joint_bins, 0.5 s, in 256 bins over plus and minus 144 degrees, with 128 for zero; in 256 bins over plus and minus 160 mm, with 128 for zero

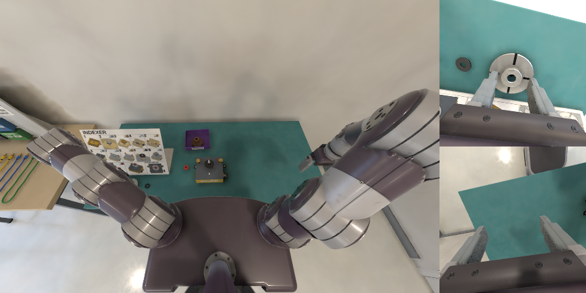R joints 45 -1 23 118 0 39 -45, 266 -391 306, 0 0 -100, 0 100 0, 94. L joints 57 67 -3 100 -1 15 -54, 287 533 48, 0 0 -100, -3 100 0, 54. Torso joints 862. Base. Head 0 57. Camera 11 1 865, 54 0 -84, 0 -100 0

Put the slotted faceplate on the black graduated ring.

128 128 128 128 128 128 128 255 128 128 128 128 128 128 128 147 128 128 128 128 128 128
